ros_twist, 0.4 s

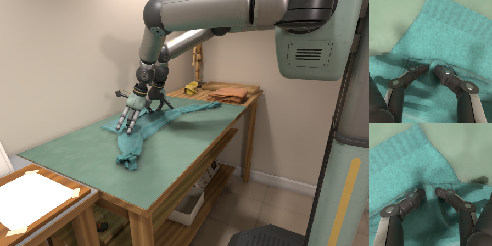R 723 -82 841, 34 -16 -93, -42 -91 0, 16, tips 0 -19 146, 23 103 129, 0 15 147, -23 101 131. L 708 120 842, 34 16 -93, 42 -91 0, 10, tips 0 16 146, 23 -103 129, 0 -12 147, -23 -102 130. Base. Camera 34 819 1207, 46 -81 -36, -87 -49 -1

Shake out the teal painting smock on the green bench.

right_twist: {linear: {x: 0.000, y: 0.000, z: 0.000}, angular: {x: 0.00, y: 0.00, z: 0.00}}
right_gripper: {position: 0.000}
right_thumb: {thumb_x: 0.000, thumb_y: 0.014, thumb_z: -0.001}
right_index: {index_x: 0.000, index_y: 0.000, index_z: 0.000}
right_middle: {middle_x: 0.000, middle_y: -0.012, middle_z: -0.002}
right_ring: {ring_x: 0.000, ring_y: 0.000, ring_z: 0.000}
left_twist: {linear: {x: 0.000, y: 0.000, z: 0.000}, angular: {x: 0.00, y: 0.00, z: 0.00}}
left_gripper: {position: 0.000}
left_thumb: {thumb_x: 0.000, thumb_y: -0.011, thumb_z: -0.002}
left_index: {index_x: 0.000, index_y: 0.000, index_z: 0.000}
left_middle: {middle_x: 0.000, middle_y: 0.015, middle_z: 0.000}
left_ring: {ring_x: 0.000, ring_y: 0.000, ring_z: 0.000}
cmd_vel: {linear: {x: 0.000, y: 0.000}, angular: {z: 0.000}}
